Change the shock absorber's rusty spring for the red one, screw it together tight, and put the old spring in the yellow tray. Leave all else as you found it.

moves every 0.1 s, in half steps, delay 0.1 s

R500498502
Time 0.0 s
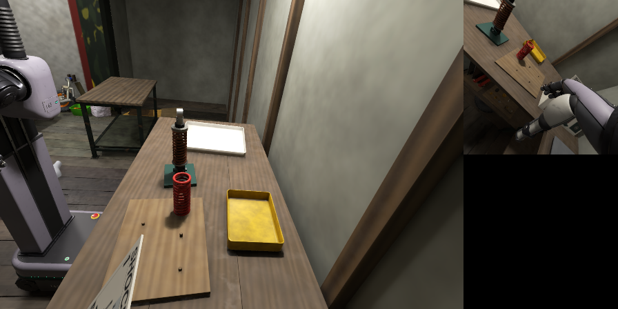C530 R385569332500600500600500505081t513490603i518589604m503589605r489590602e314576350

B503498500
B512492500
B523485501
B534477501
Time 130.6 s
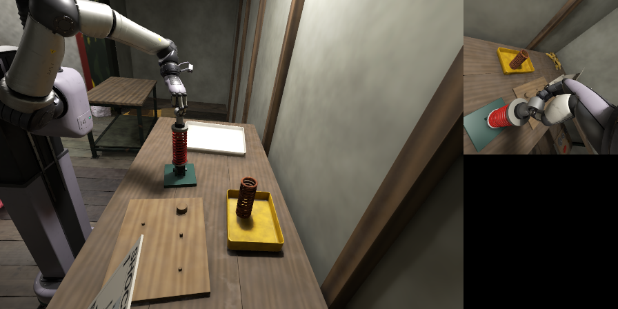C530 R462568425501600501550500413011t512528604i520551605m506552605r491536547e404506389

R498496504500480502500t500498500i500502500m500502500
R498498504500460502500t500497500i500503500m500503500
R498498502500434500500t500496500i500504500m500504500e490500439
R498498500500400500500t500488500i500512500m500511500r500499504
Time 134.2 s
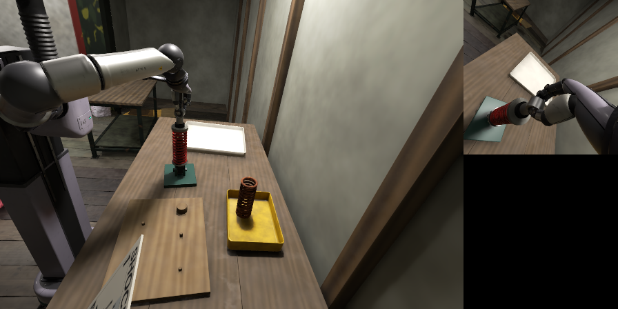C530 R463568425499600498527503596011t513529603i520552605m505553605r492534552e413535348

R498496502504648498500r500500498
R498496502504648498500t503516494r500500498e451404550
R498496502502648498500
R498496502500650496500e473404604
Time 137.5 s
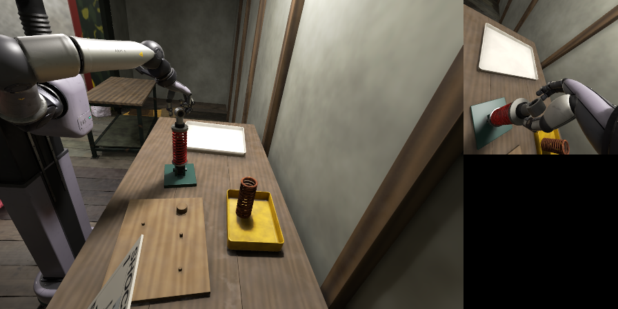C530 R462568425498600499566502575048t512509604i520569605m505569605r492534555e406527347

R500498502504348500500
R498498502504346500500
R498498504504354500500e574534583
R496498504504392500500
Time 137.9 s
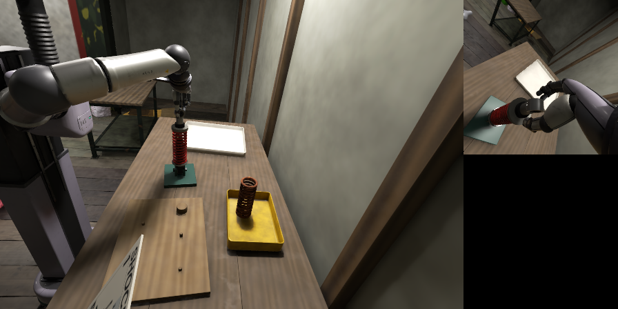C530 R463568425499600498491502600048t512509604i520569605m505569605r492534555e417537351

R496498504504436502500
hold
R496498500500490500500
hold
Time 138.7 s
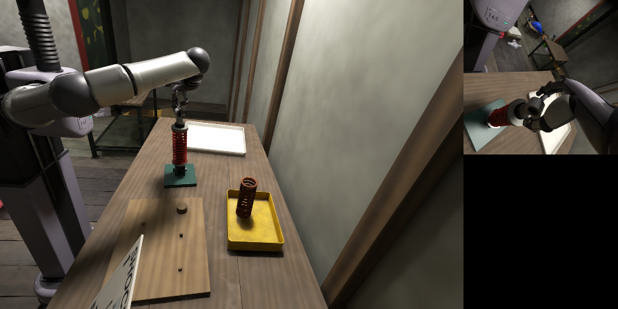C530 R463568425499600499447500585044t512511604i520567605m505567605r492534555e424540360

R500498502500516500500t500511500i500488500m500488500
R500498502500518500500t500510500i500490500m500490500
R498498502500526500500t500508500i500495500m500495500
R498500502500550498500t500503500i500496500m500501500
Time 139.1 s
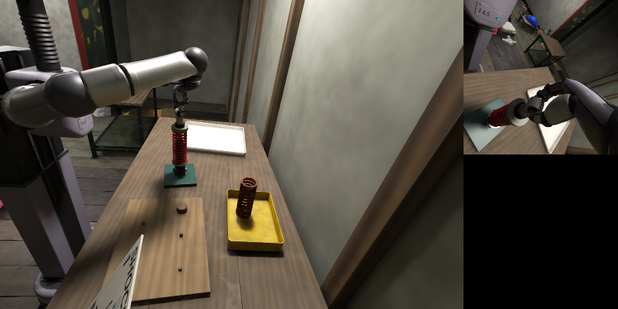C530 R463568426499600500454500589016t512525604i520553605m505554606r492534555e423540358

R498500500498578498500t501502499m500497499
R498498500498606500500t502509497i499495498m499492497r500500499e445480438
R498498502500626500500t502515495i498492497m499488496r500500497
R498498500502638500500t502516495i498491497m499489496
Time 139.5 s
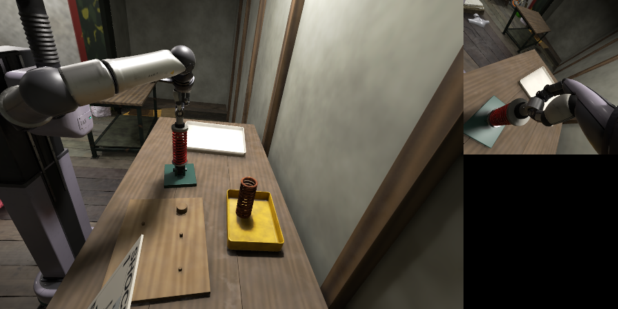C530 R463568425499600498494502600013t512527604i520551605m505553605r492534555e418537352

R498498500502642498500t502517494i498491497
R498496500504644498500t502518493i499490496r500500498e434426497
R498496502502644498500m500490495r500500498
R498496502502646498500r500500498e454406553
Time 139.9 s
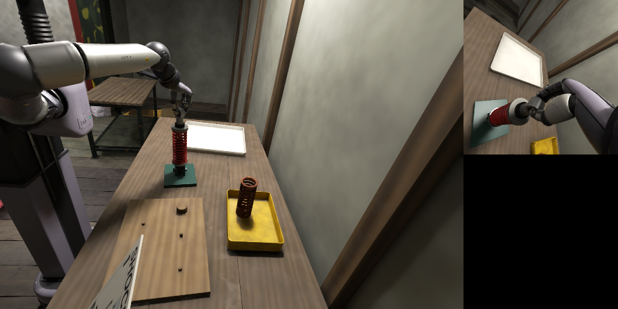C530 R463568425498600499565502576011t512528604i520551605m505552605r492534552e407529346

R498496502502646498500
R498496502500648496500r500500498
R498496500498648496500e481412626
R498496502498648496500
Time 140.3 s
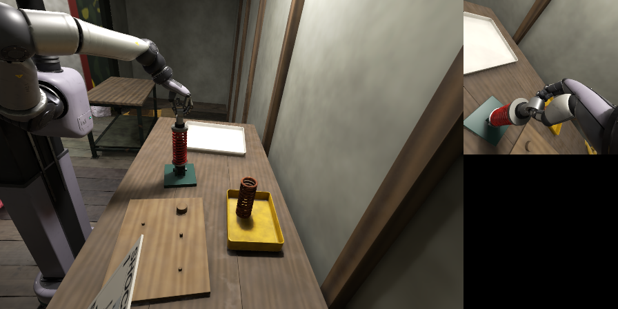C530 R462568425497600501600502509011t511528603i520550605m506552605r492534549e401514357

R498496502498648496500t505517494i498491497r500501498e504450644
R498496502498648496500
R496496504496640498500e522490633
R496496504496604498500
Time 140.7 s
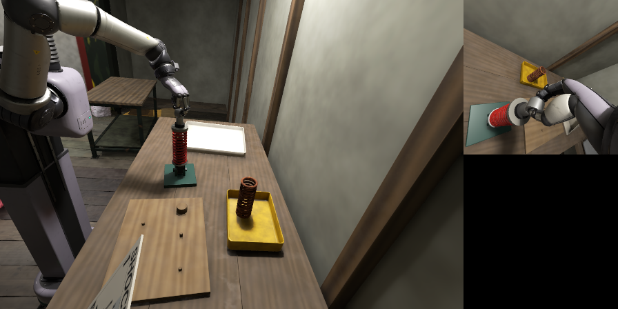C530 R462568425499600502576502436011t512528604i520550605m506552605r492535547e401505378

Rr499501500
hold
R498496504500510500500
hold
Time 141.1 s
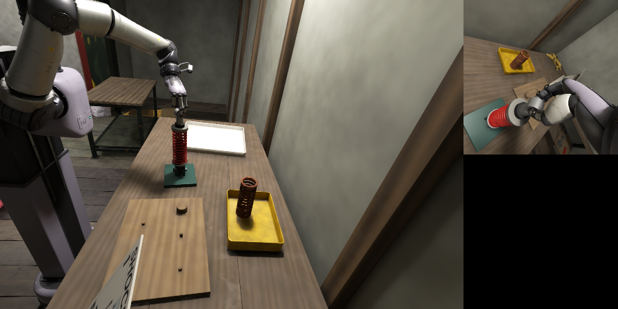C530 R462568425500600500550500413011t512528604i520550605m506552605r491536547e403505389

hold
R498496504500496500500t503513495i499493497m499492497
R498496504500490500500t501505499i500498499m499497499
R498496504500486500500t500499500i500501500m500501500
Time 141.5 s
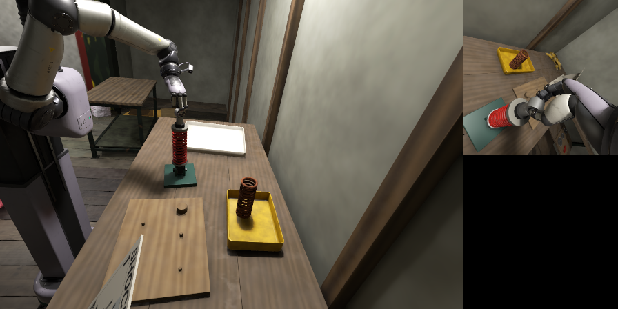C530 R462568425500600500550500413011t512528604i520551605m506552605r491536547e403505390

R498496504500480500500t500498500i500502500m500502500
R498498504500460500500t500497500i500503500m501503500
R498498502500434500500t500496500i500503500m500504500e488500439
R498498502500400502500t500488500i500513500m500511500r500499504
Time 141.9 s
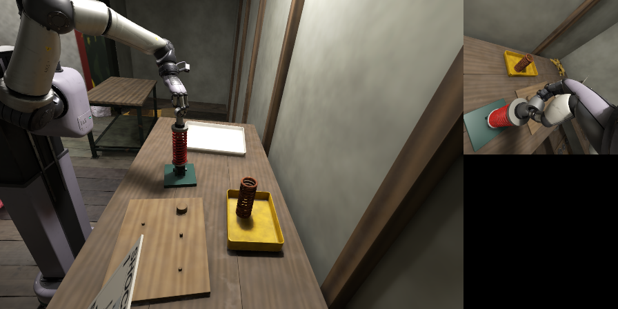C530 R462568426500600501562500421017t512525604i520555605m506555605r491536547e402504387

R498498502500374500500t501485500i500518499m499514500e487522375
R498498502500358500500i499516499r501499505
R496500502500350500500i499506500r501499504
R496500502500348500500i500499500r500499504e510582359
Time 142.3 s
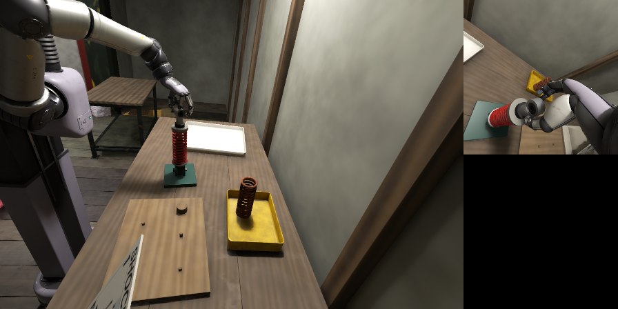C530 R462568425499600501597501475047t513511604i520572605m506569605r491535552e400506371

R498500502502346498500i500497501
R500500500502346498500
R502498498502346498500r500500501
R504498498502348498500
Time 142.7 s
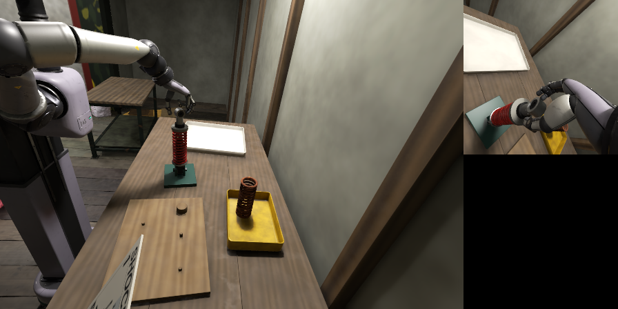C530 R462568425498600499584502555048t513509604i520570606m505570605r491534555e403520351

R504498500504346498500e565590489
R502498502504346500500
R500498502504344500500
R498496504504344500500e582546574
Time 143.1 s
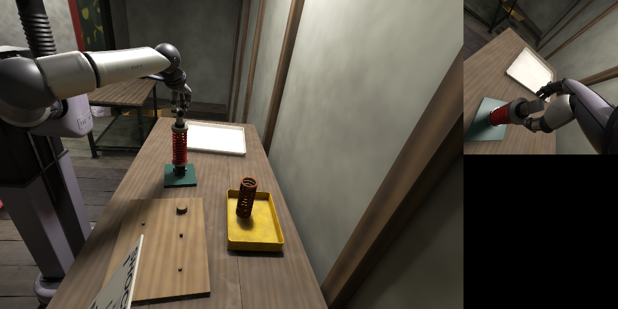C530 R463568425499600498517503598048t513509604i520570606m505570605r491534556e412533347

R498496504504350500500
R496498504504390502500
R496498504502434502500
hold
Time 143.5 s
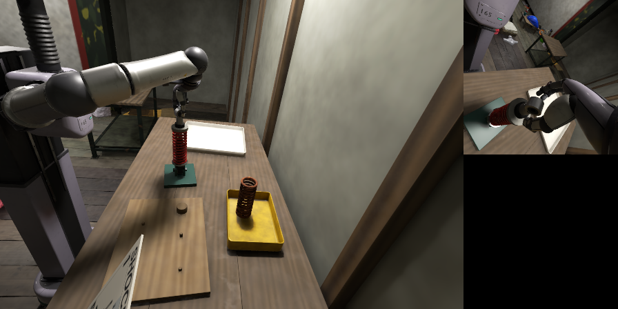C530 R463568425500600499448501585048t513509604i520570606m505570605r491534556e423539359

R496498502500490500500
hold
hold
R498500502500504500500t500505501i500496500m500496500
R496500500500510500500t500513501i500489500m500488500
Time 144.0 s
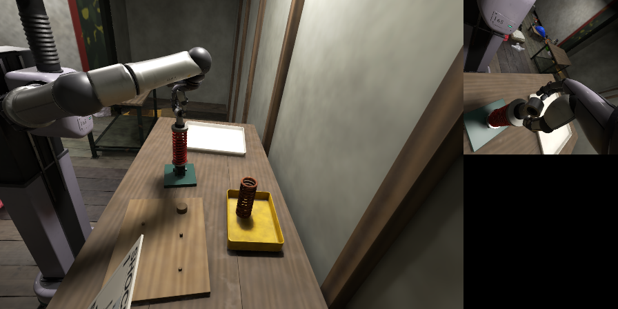C530 R463567426500600500441500581048t513509604i520570606m505570605r491534556e425540361

R496500498500514500500i500488499m500488500
R496500498500516498500t500511500i500487500m500488500
R496500500500518498500i500493500m500494500
R496498502500526500500t500507498i500496499m500497499r500500499
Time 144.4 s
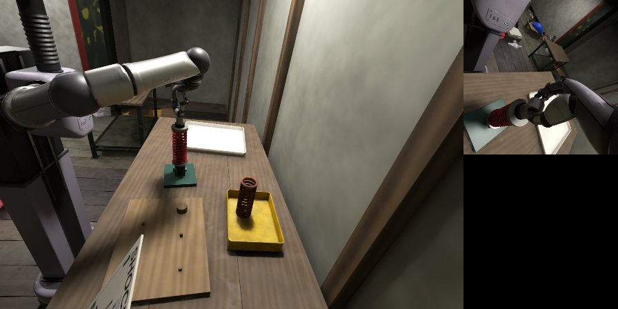C530 R462568425500600500446500584023t513521605i520557605m505557605r491534556e424540360

R498498504498554500500t500502500i500496500m500497500r501500500
R498498504498582500500
R496498504500606500500t501507498i499497499m500496499r500500499e445480436
R498498502502616500500t502515495i499495498m499493497r500500497
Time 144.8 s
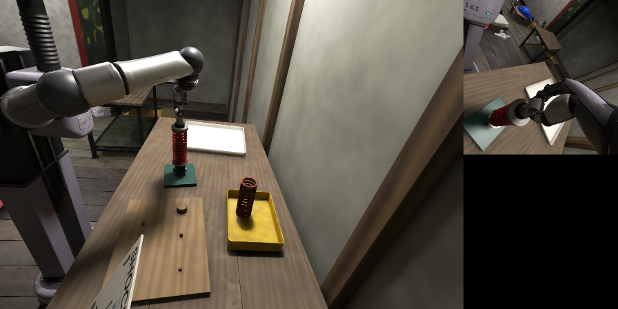C530 R462568425500600499468501595016t512524605i520552606m506554606r492534555e420538355

R498498502502620500500t503519493i499493497m499491496
R498498504502622500500t503519493i499491497m499490496e439456466
R498496504502622498500t503519492i498489496m499489495r500500498
R498496506502622498500r500500498
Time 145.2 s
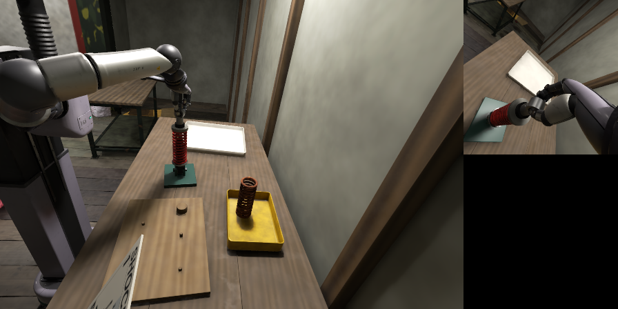C530 R462568425499600499530502595011t512529603i520552605m505553605r492534553e411533347

R498496504502622498500r500500498e454420527
R498496504500622498500t505518493r500500498
R500496504500624498500e467412569
R500496502500622498500t507519493i499491497r500500498
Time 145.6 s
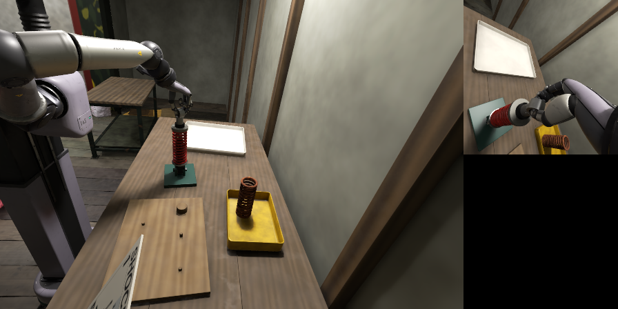C530 R462568426498600500582501557011t509528603i519550605m505553605r492534550e403522349

R500496502500612498500
R500496500498600498500t510519492i500493497r500501498
R500496500498590498500e494454587
R498496500498584498500t514520493m499486494
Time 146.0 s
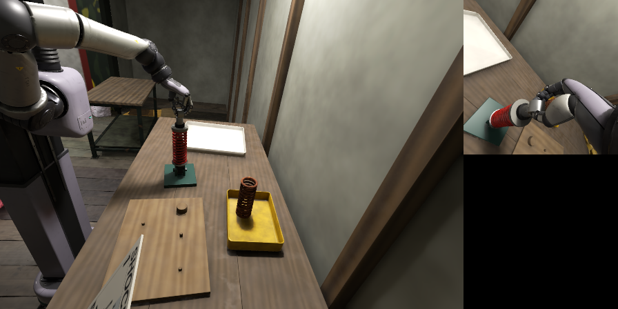C530 R462568426499600501600501501011t505528603i519548604m506555605r492534548e400510362

R498496498498582500500
R496496500498576500500t517521492i499496499m498485494r499501499
R496496502498558500500
Rt519521491i499497499m497483493
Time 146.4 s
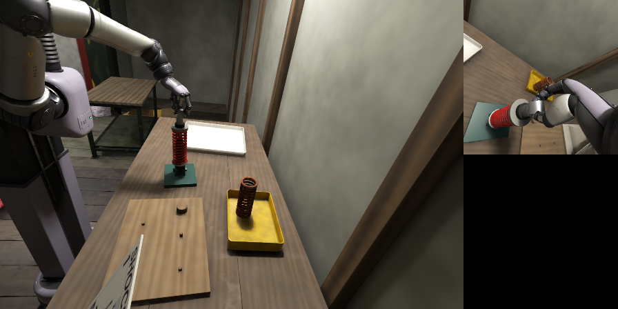C530 R463568426500600501591501459012t504528603i520547603m508558606r492535547e399505374

R496498500
hold
Rt520521492m495481492r500501500
hold
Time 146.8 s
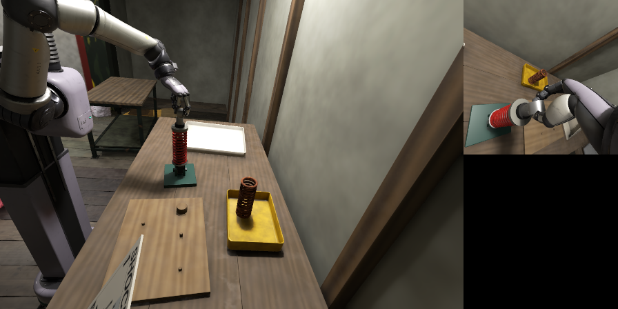C530 R462568426500600501585500447012t504528603i519547604m509559606r491536547e399504379

R496498500500502500500t514516495i499498499m496484494
R496498500500490500500t505506499i500499500m500494499r500499500e503506486
R496498500500476500500t500500499i500501500m502500500r500499500
R496496500500466502500t500498500i500502500m502502500
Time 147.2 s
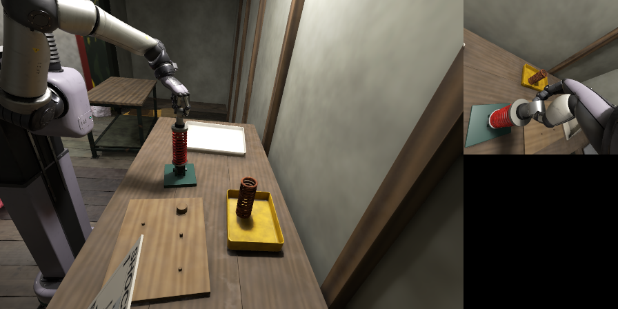C530 R462568426500600501586500448013t504528603i519548604m508559606r491536547e399504378

R496496500500460502500t501497500i500503500m501504500
R498492500500458500500t501496500i500504500m501505499
R498486502500460500500t504487501i501515501m499510499r500499504
R498460500500464500500t506479502i501523501m497516499r500499505
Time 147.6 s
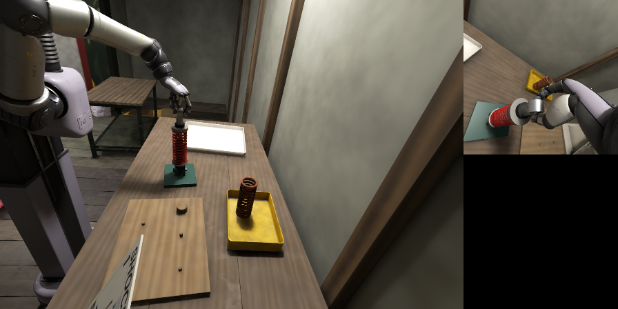C530 R462568426499600501594501466020t504525603i519552604m510563606r491536547e399505372

R496432500500470500500t506478502i500523501m497515500r500500506e487508463
R492406497500472500500t505485500i500515500m497508499r500499505
R479394493500474500500t503493500e485510457
R453400483500478500500r501499502e486522441
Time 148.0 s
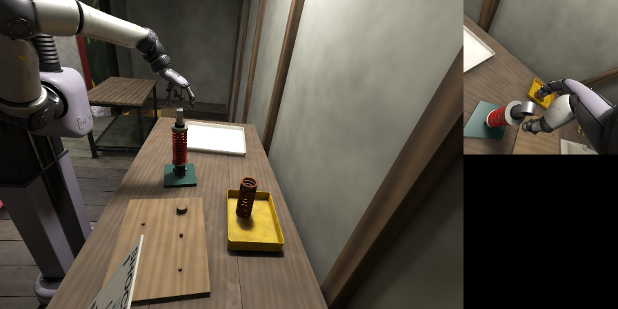C530 R462559426499600501599501483063t510503605i520576606m507579606r491535553e397507366

R426414473500482500500t501499500e489534429
R415436466r500500501e493540428
R419458466e496538438
R444478476
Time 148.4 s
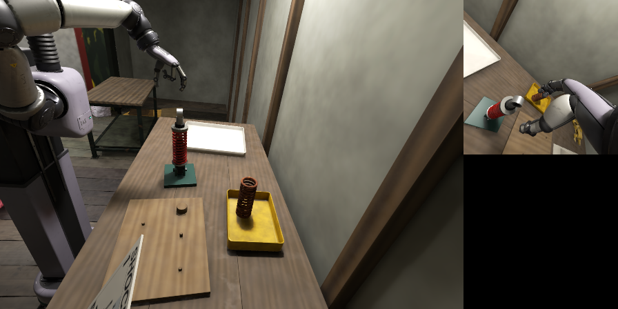C530 R453545422500600501600501494066t512500605i520578605m506579605r492534555e395511356

R469490488
hold
hold
hold
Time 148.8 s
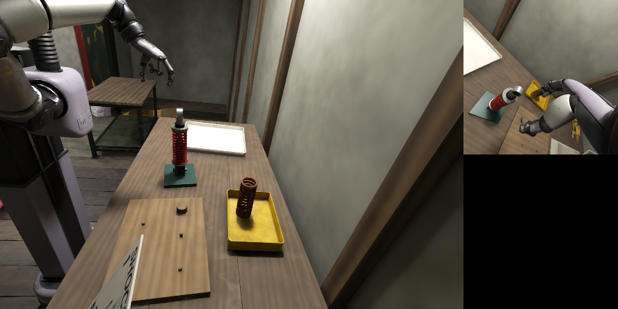C530 R446542419500600501600500495066t512500604i520578605m506579605r491534555e394514351

hold
hold
hold
hold
